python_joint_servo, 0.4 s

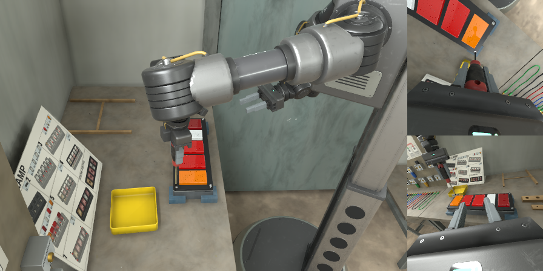R joints 29 29 -119 115 65 -18 18, 334 -15 200, 69 69 -21, 71 -71 0, 41. L joints 82 45 -111 110 -67 -14 19, 438 315 198, 0 0 -100, -72 69 0, 32. Torso joints 943. Base. Camera 94 1015 967, 27 -70 -66, -91 -40 6
right.servo_j([0.498, 0.514, -2.084, 2.004, 1.133, -0.306, 0.312])
right.gripper.move(0.041)
left.servo_j([1.430, 0.794, -1.932, 1.927, -1.167, -0.252, 0.340])
left.gripper.move(0.032)
torso.move(0.943)
base.move(0.000, 0.000, 0.000)

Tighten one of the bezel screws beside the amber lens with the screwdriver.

right.servo_j([0.500, 0.512, -2.083, 2.002, 1.130, -0.311, 0.316])
left.servo_j([1.411, 0.793, -1.934, 1.904, -1.151, -0.254, 0.316])
left.gripper.move(0.000)
